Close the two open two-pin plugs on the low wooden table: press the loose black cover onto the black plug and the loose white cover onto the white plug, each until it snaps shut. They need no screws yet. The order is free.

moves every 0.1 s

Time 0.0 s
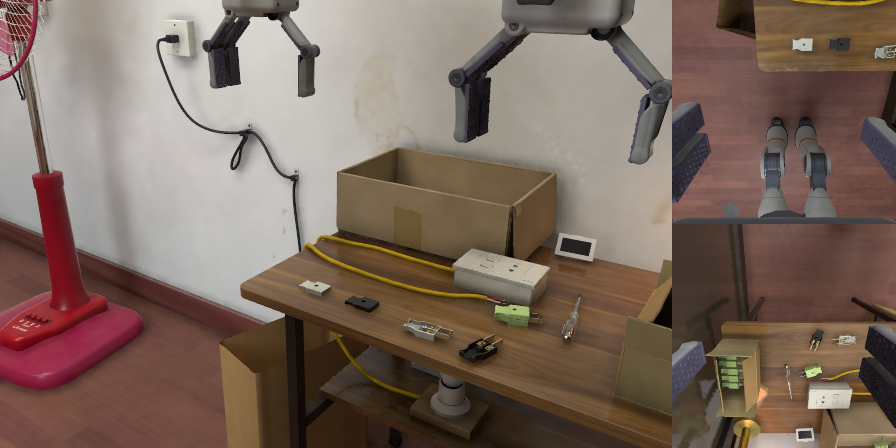C522 R542532371500600500419500558120e506421350 L478532445500600500581500442120e421440433

hold
R500501502500498500500
R501505508499492500500
R502512520497480500500
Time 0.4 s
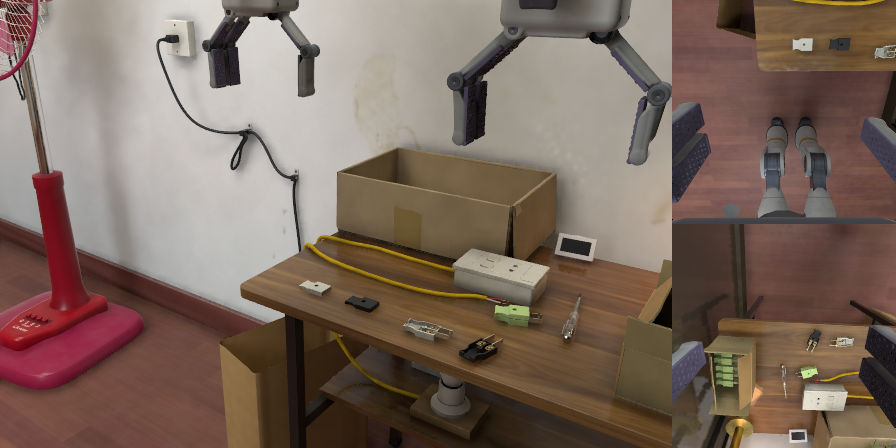C522 R542533374500600499414500551120e507421351 L478532445500600500581500442120e421440433

R502521535495467499500
R499531548495457500500
R492540558496450501500e514542534
R484546565499447502500e514548532
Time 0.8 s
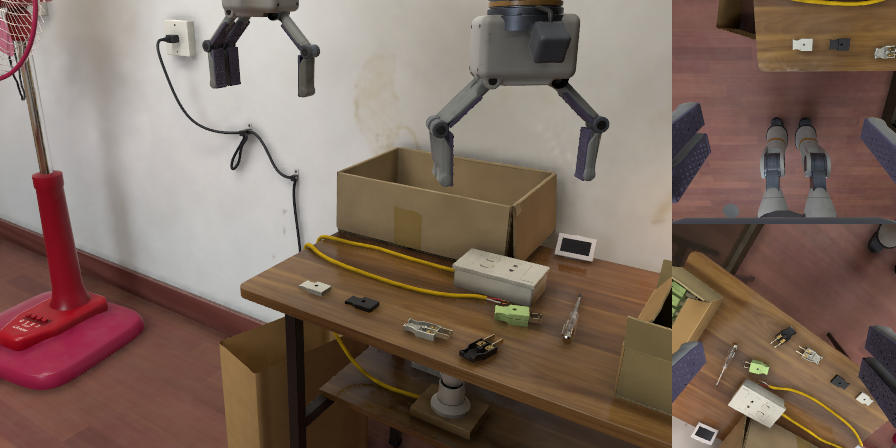C522 R541547394502600492400501491120e511435364 L478532445500600500581500442120e421440433

R476549568501447503500e510553531
R471548564503451503500e507554527
R470545556505457503500e504551521 Le500501501
R474536546506466502500e501543514
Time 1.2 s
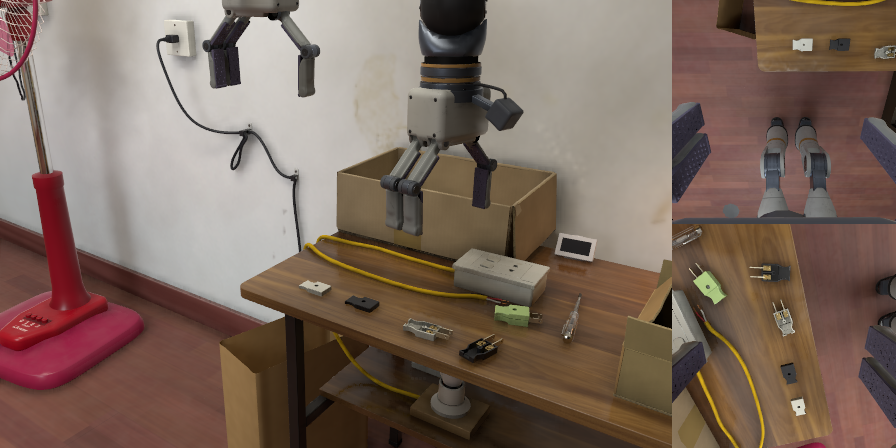C522 R529565418501600495428497431120e514457376 L478532445500600500581500442120e421440433

R478528533506475502500e500534510
R486519521505485501500e500521505
R494509510
hold
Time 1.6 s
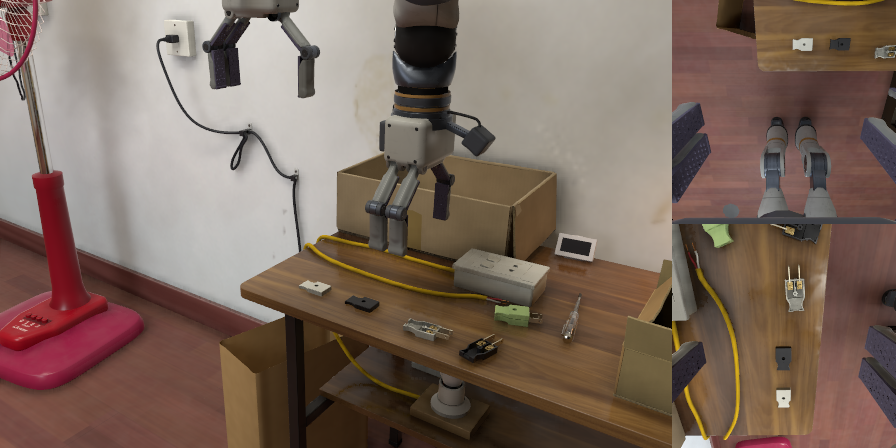C522 R524572426500600499442500419120e514468379 L478532445500600500581500442120e421440433

R500499501501500500500
hold
hold
R500506498 L500506499e506500494
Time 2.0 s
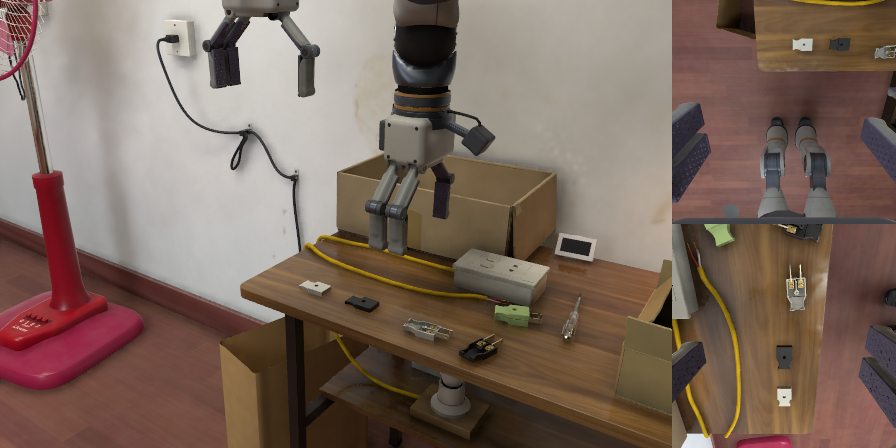C522 R524572426500600500442500419120e514467379 L478532445500600500581500442120e421440433

R499516497499500501500e500511504 L499516499499500501500e512504488
R499524497e499517507 L499523499e515510485
R500522501e499516507 L500522500e513512484
R501515502501500499500e500511505 L501515501e509510484
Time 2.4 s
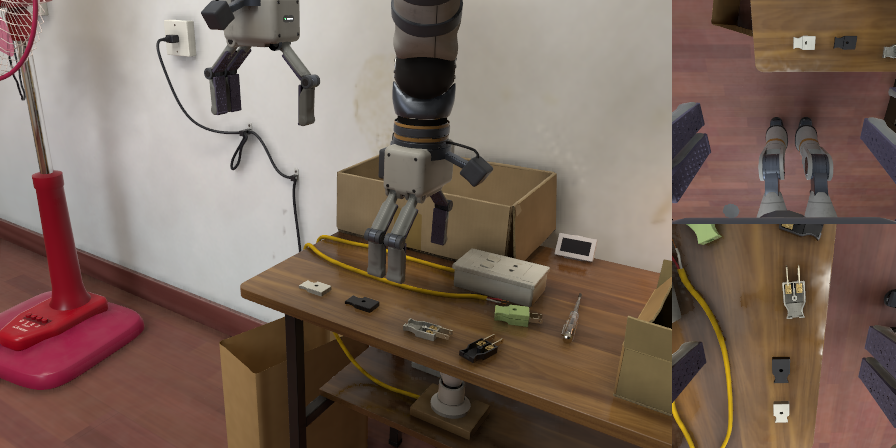C522 R524581425499600499442498419120e514473381 L477541445499600499581500442120e426444428

R501507502e499505503 L501508501501500499500e507505485
R502500502501500499500 L501500501e504499488
hold
hold
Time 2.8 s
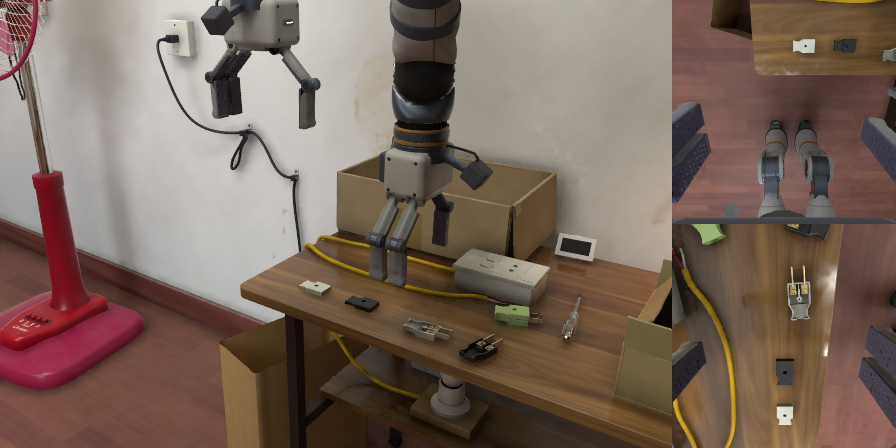C522 R524582426500600500442500419120e513474381 L478542445500600500582500442120e428444423

hold
hold
R490503508500500500460 L491501507
R479507516500500500460 L480501515
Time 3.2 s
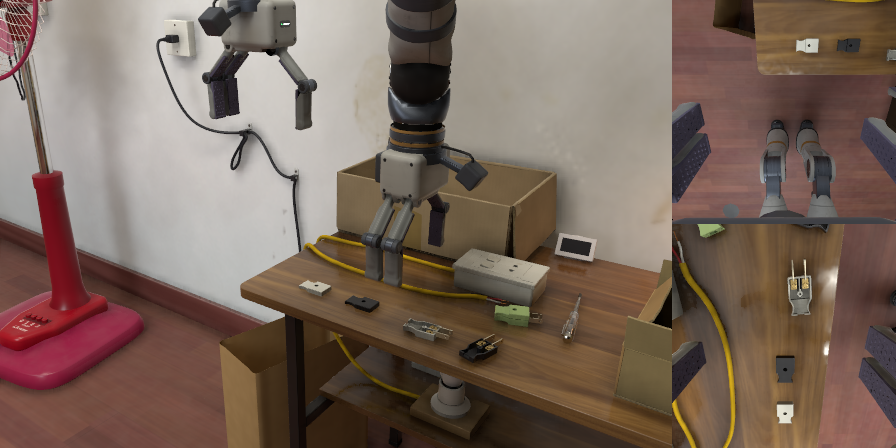C522 R522583428500600500442500419120e512475382 L475542447500600500582500442120e427444424

R466511524500500500460 L469501523
R460513529 L463500527
R456515532500500500460 L460500530
R457514531500500500460 L462500530
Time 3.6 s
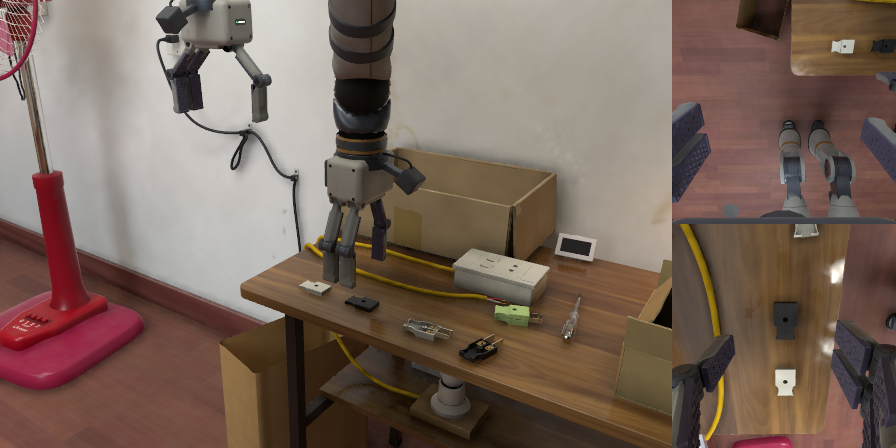C522 R505588439500600499441499419080e502483390 L460542458501600499581499442120e418441430

R463512527501500500462 L466501525
R471510522 L471500520
R480507514 L480500513
R489505508 L490500507
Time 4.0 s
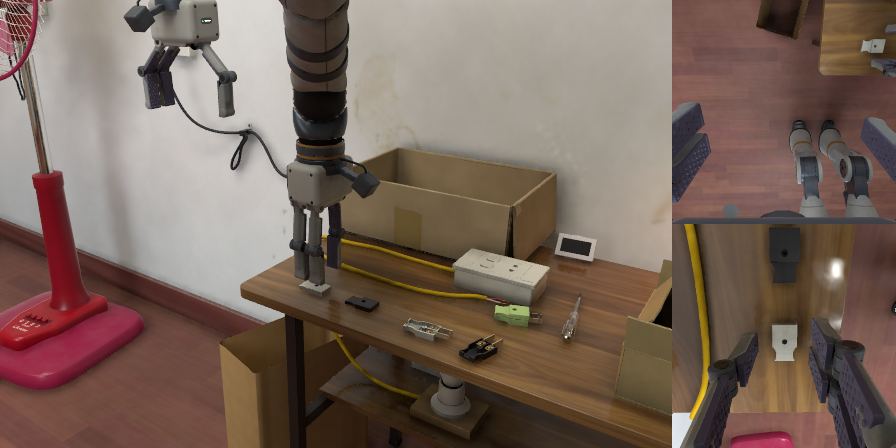C522 R494591447500600499441500419044e492492394 L450542465501600499581499442120e409440435

R495502504 L496500503
hold
hold
hold
hold
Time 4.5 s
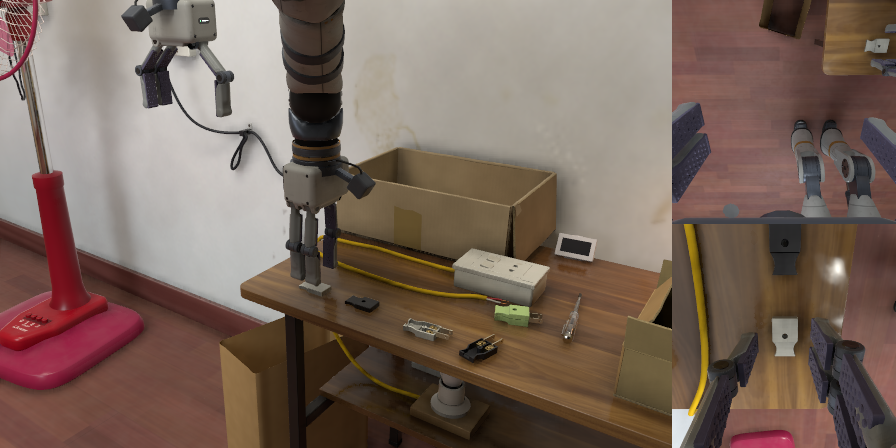C522 R493592448500600500441500419044e491493394 L449542466500600500582500442120e409440435

hold
R501508499
R501516498500499500500
R500517498
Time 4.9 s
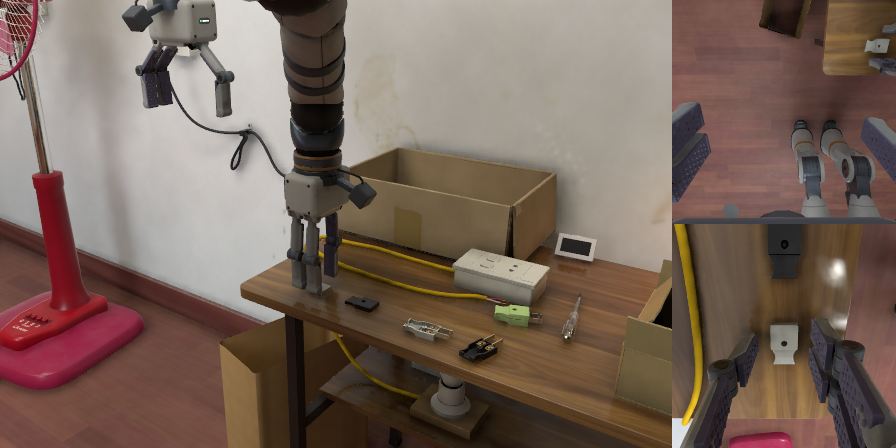C522 R494596447500600500442500418044e491497393 L449542466500600500582500442120e409440435

R500511499
R500506500
R500504500500500500460
R500502500500500500460
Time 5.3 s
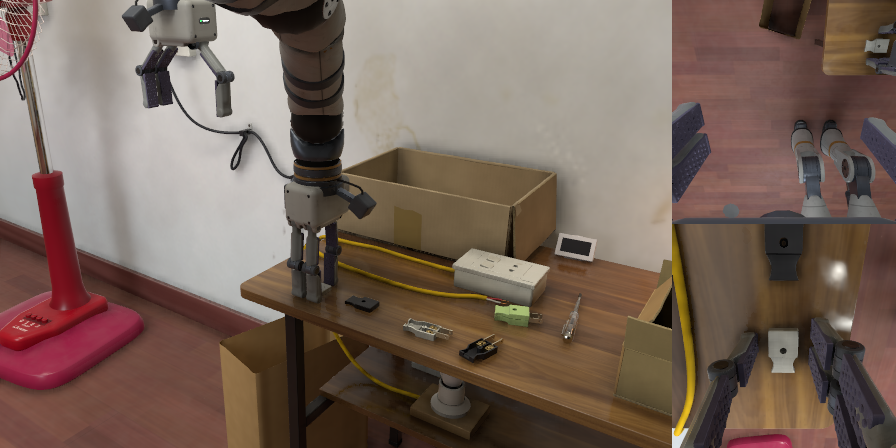C522 R494598447500600500442500418044e490500393 L449542466500600500582500442120e409440435

R500500500500500500460
hold
R500500500500500500465
hold
R501499500
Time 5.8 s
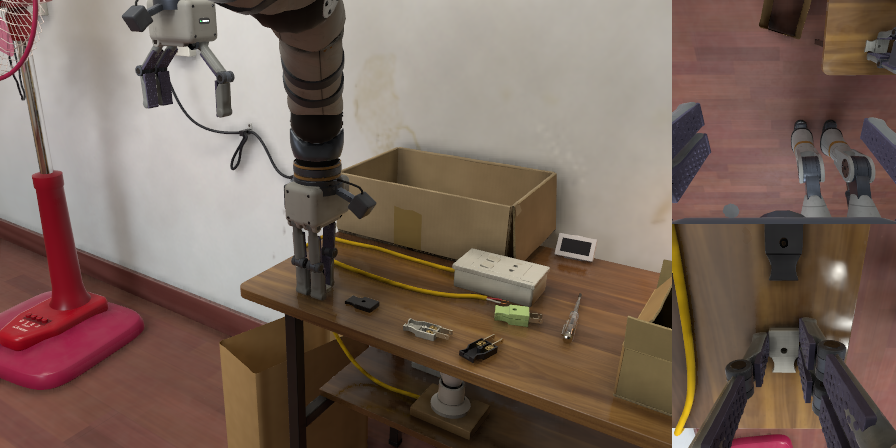C522 R494598447500600500442500418024e490500393 L449542466500600500582500442120e409440435

R501493500
R502487499
R510483491
R520484482500499500500
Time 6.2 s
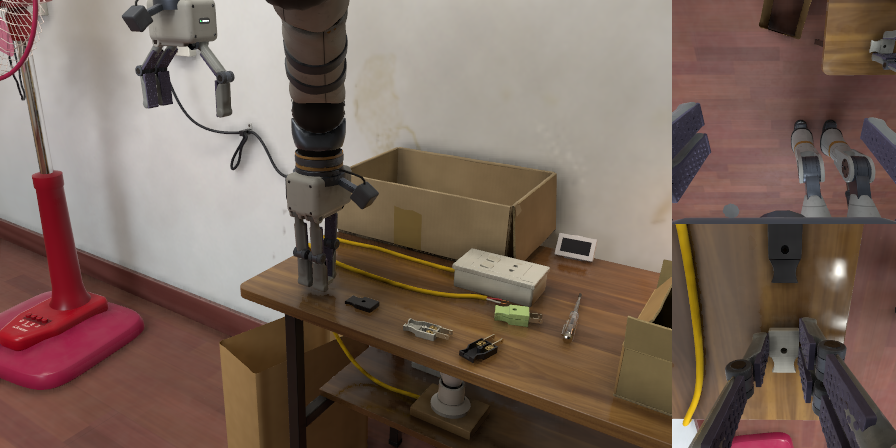C522 R495594446500600500442501418024e492493393 L449542466500600500582500442120e409440435

R533486472499497500500
R542490464499497500500
R546494460499497501500
R545498459499497501500
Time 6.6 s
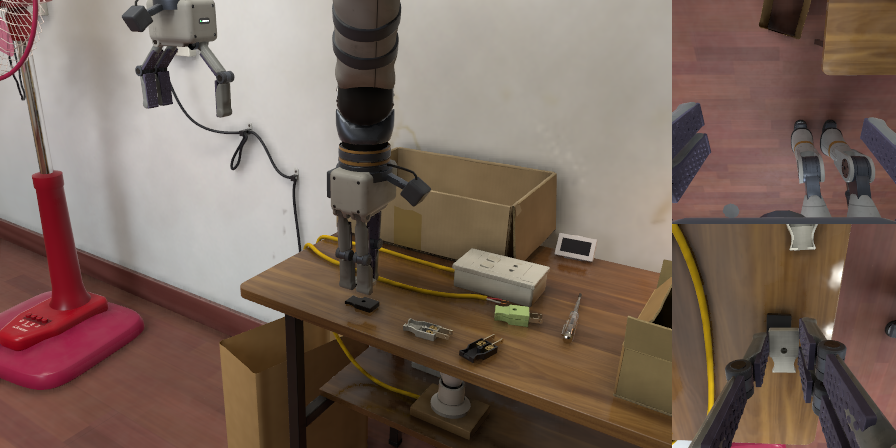C522 R511589433500600501446501416024e505481388 L449542466500600500582500442120e409440435

R539504465499497500500
R532508472499497500500
R521508482
R512505489
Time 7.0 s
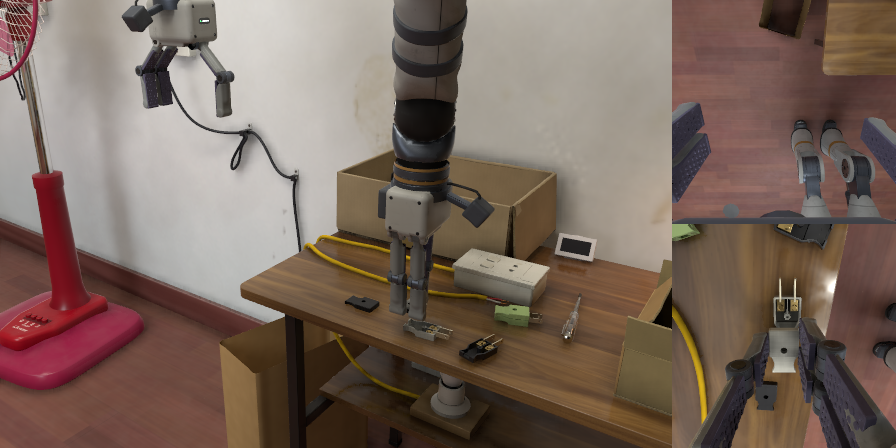C522 R525592421499600500449500414024e515480381 L449542466500600500582500442120e409440435

R505502495
R502501498500500499500
hold
hold
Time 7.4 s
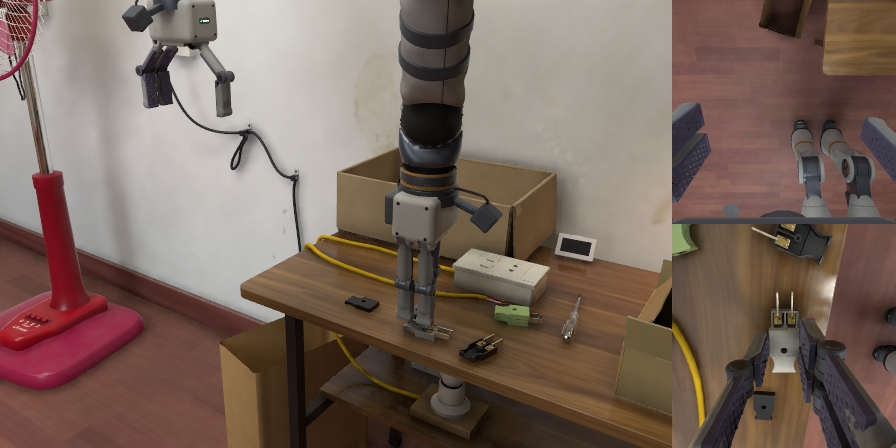C522 R526592419500600500449500414024e516480381 L449542466500600500582500442120e409440435

R504502498
R507504496
R506506496
R503505497
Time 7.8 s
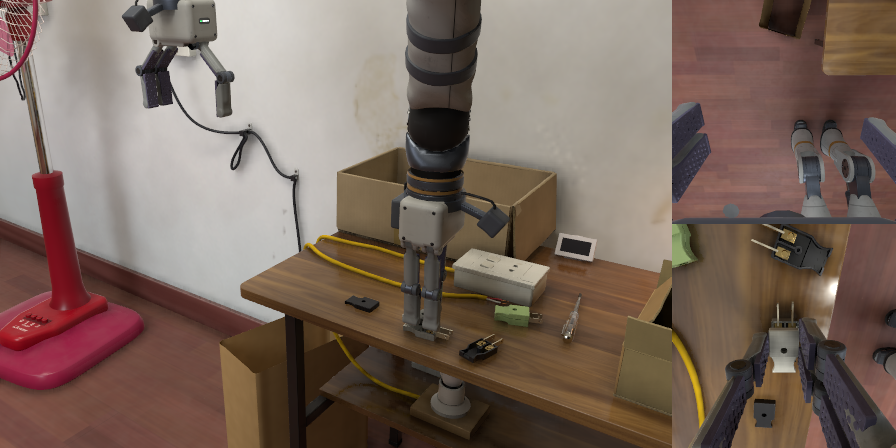C522 R528594418500600500449500414024e517481380 L449542466500600500582500442120e409440435

R501505499
R501504500
R500504500
R500503500
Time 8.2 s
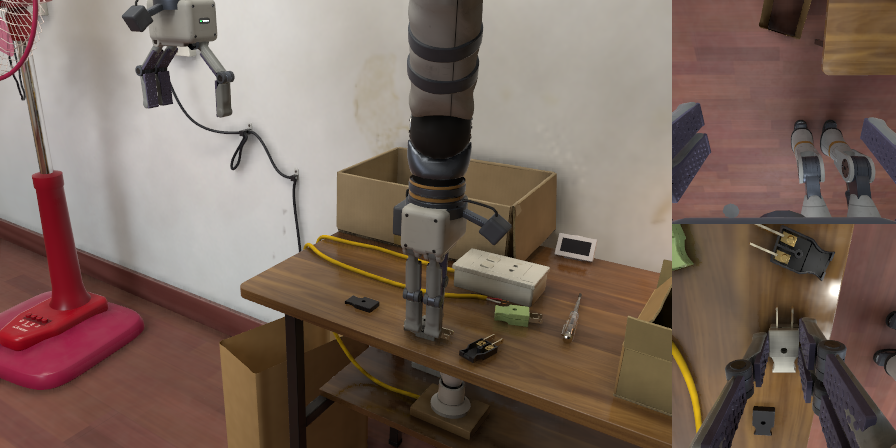C522 R528595418500600500449500414024e517483380 L449542466500600500582500442120e409440435

R500504500
R500505501
hold
hold
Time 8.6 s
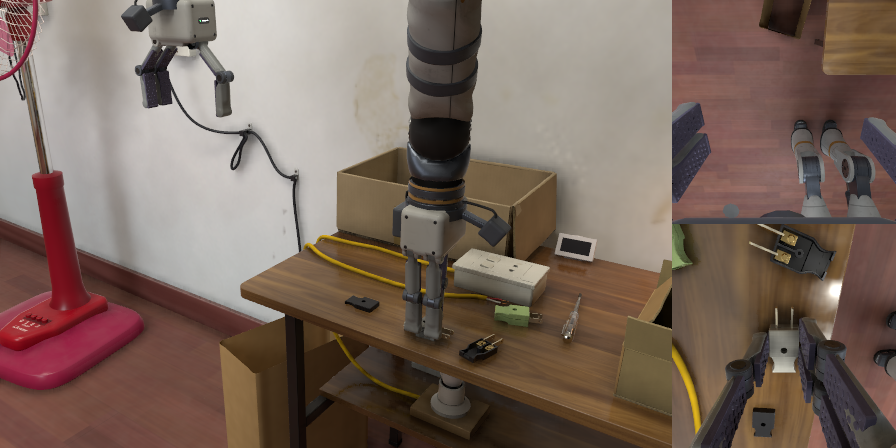C522 R528596418500600500449500414024e517484380 L449542466500600500582500442120e409440435

R500502500
R500499500
R500497500
R500495500
R500496500
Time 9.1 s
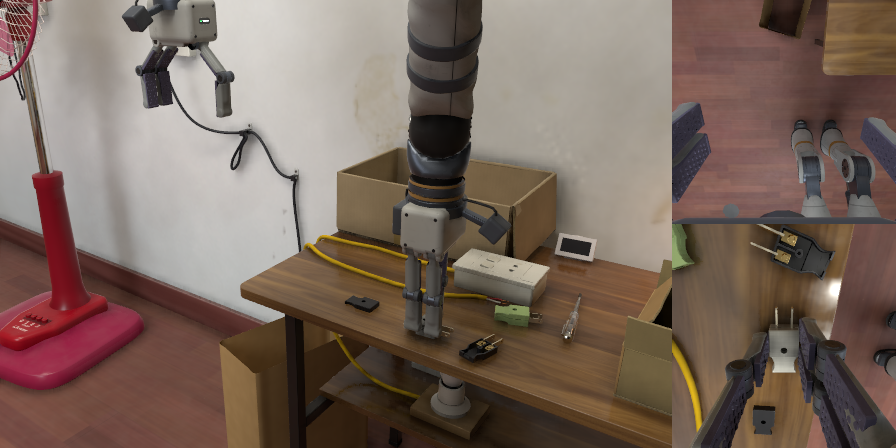C522 R528595418500600500449500414024e517482380 L449542466500600500582500442120e409440435

hold
hold
R499501501
R499503501
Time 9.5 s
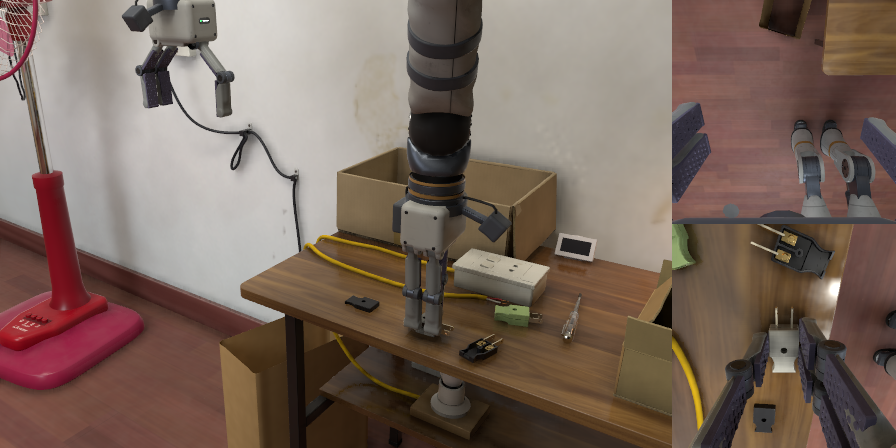C522 R528595418500600500449500414024e517482380 L449542466500600500582500442120e409440435

R500504500
R500503500500500500520
hold
hold
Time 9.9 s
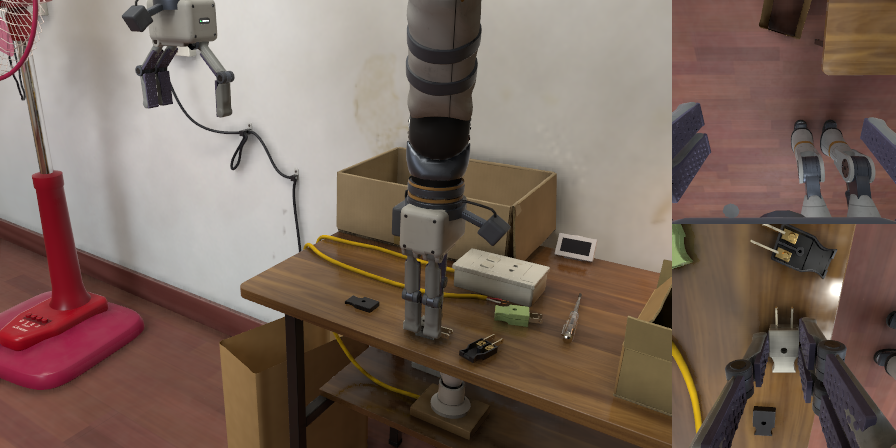C522 R528596418500600500449500414026e517483380 L449542466500600500582500442120e409440435

hold
hold
hold
R500499500
R500492499
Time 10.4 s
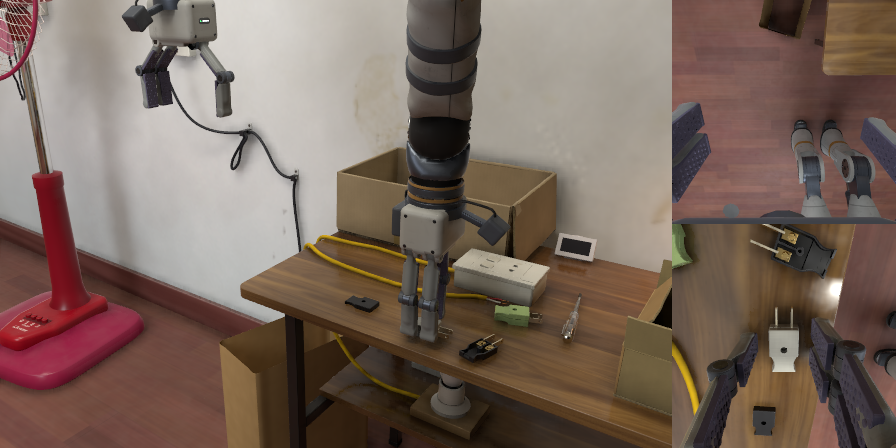C522 R528596418500600500449500414044e517483380 L449542466500600500582500442120e409440435

R499486500
R492484508500501500500
R483488517500502500500
R474492527500503500500
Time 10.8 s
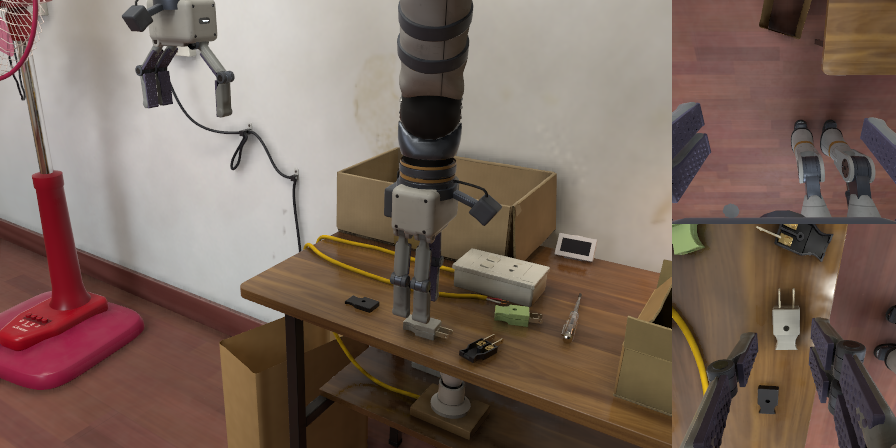C522 R525590422500600500448500415044e515479382 L449542466500600500582500442120e409440435

R467495533500504501500
R468501531500504500500
R475507525500504500500
R484508516
